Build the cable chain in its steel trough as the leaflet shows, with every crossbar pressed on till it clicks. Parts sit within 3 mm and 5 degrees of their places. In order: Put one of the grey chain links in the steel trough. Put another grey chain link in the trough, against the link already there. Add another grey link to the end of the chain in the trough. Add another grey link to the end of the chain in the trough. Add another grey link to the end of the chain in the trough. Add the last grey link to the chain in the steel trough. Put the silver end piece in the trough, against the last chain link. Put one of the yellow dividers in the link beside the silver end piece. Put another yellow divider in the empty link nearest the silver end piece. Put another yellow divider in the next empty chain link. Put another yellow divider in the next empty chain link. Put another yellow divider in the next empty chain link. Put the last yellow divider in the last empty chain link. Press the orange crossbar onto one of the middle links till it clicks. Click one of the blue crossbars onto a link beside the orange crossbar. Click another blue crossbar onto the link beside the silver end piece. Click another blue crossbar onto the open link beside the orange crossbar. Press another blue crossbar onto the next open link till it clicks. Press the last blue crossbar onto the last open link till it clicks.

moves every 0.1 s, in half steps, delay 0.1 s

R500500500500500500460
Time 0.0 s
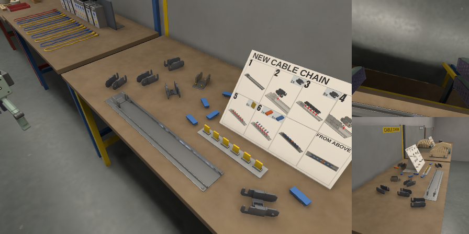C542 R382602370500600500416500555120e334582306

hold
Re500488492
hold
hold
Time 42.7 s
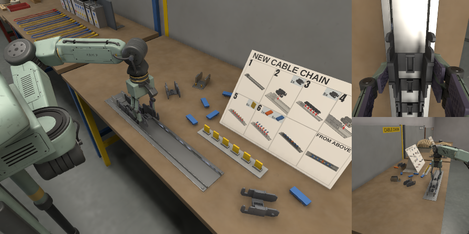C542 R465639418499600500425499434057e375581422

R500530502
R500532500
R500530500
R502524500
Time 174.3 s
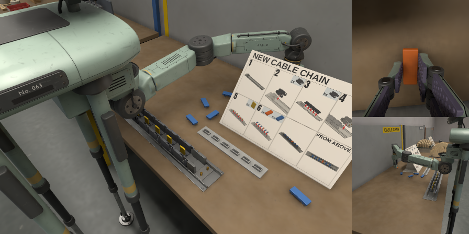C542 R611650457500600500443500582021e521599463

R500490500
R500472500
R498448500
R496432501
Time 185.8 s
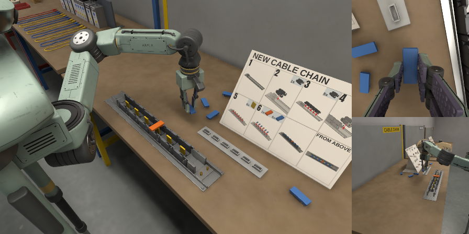C542 R507632417500600501405501469021e420583441

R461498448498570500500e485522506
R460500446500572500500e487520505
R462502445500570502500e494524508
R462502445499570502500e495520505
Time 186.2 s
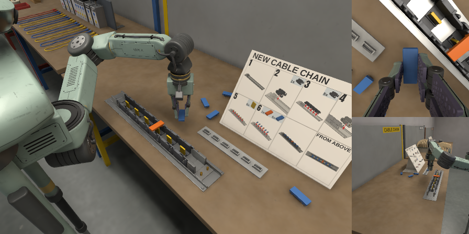C542 R498631406501600501402501521020e417587442

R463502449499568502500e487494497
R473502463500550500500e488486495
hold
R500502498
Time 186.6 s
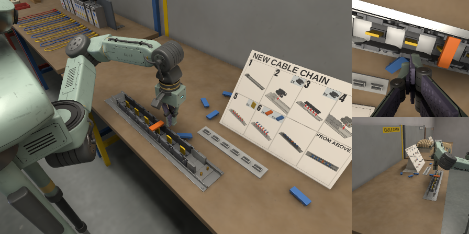C542 R491631396501600501420500560000e415586441

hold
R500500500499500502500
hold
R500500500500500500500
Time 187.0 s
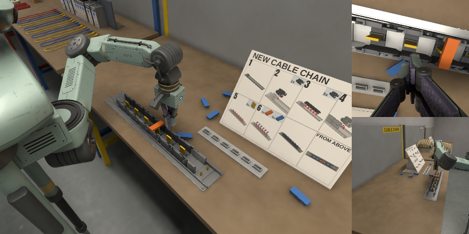C542 R491632396500600500420500560000e415587442

hold
R500500500500500500532
R504502501500510500500
R511504503500524500500
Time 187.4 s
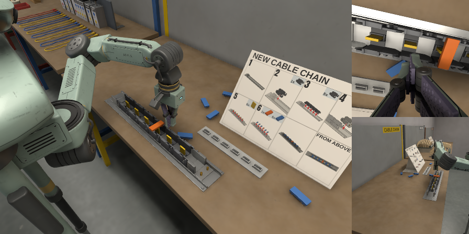C542 R492632396500600500421500561001e415587442

R518506506500542500500
R522506507500558500500e517502502
R529508507500568500500e520492499
R531508507502574500500e525502502
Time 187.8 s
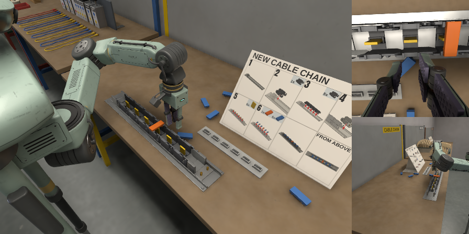C542 R496633398500600500447500585032e420589443

R531514507502574500500e523498501
R527516508500566500500e521504501
R520520505500550500500
R513524503500530500500
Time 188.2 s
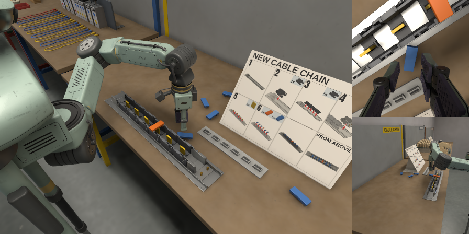C542 R502636399500600500496500600032e425591443

R504518501502512500500
hold
R500500500500500498500
hold
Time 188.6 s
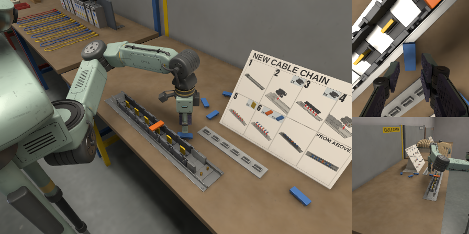C542 R503639400500600500506500600032e426593444

R500502500500500500500
R502508500500498508500
R506516499500494518500
R508528500499492523500
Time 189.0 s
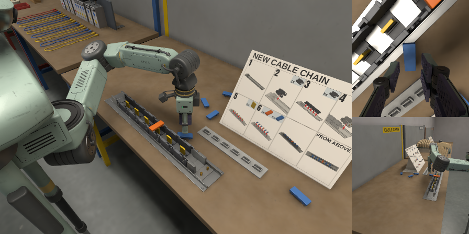C542 R503640400496600500505500600032e430592443

R506536499499494523500e541484492
R500534500499496515500e522476490
R498528500501498504468e503482495
R498516500500500500500e496492499
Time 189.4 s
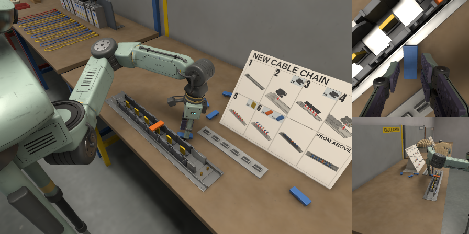C542 R504648400482598499500501600032e435589442

hold
R500500500
hold
hold
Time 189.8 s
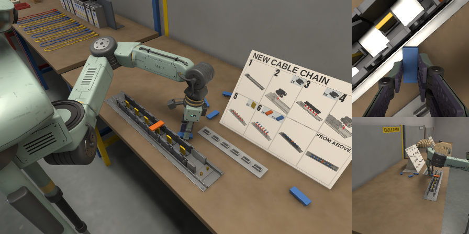C542 R504649400482598499500501600021e435589442

hold
R502486500
R506466499
R508446500500496492500
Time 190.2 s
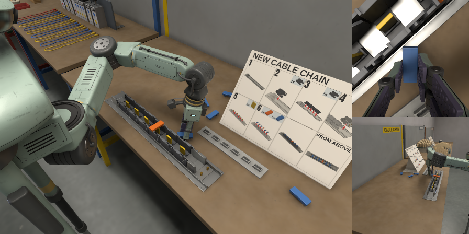C542 R504647400483598499500501600021e435587442

R506434501502490481500e468470493
R495440497503482479500e450470496
R484454492504472481500e447476494
R466474486501454487500e442474491
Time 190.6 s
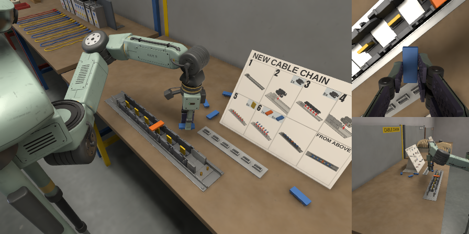C542 R504634399496600500490500599021e426581440

R447490478501438494500e440482492
R440500473500436498500e451504500
R445506476498442500500e456504498
R459512483499456502500
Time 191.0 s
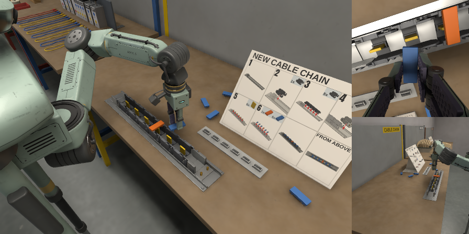C542 R493632394501600500448500585021e414580439

R475518490499474502500
R490514494498488500500
R498506500
hold
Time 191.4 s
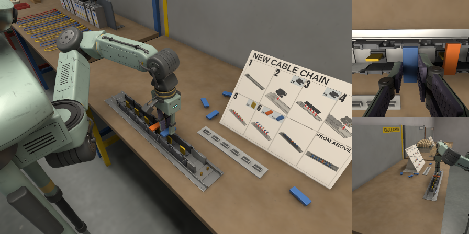C542 R489635392500600500434500575021e411579439

R500500500
hold
R500510500
R498522500
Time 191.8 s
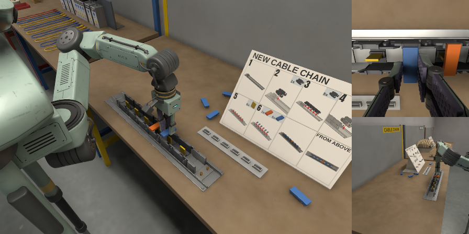C542 R488636392500600500434500575021e411580439

R498526500
R500522500
R500520500
R500520500
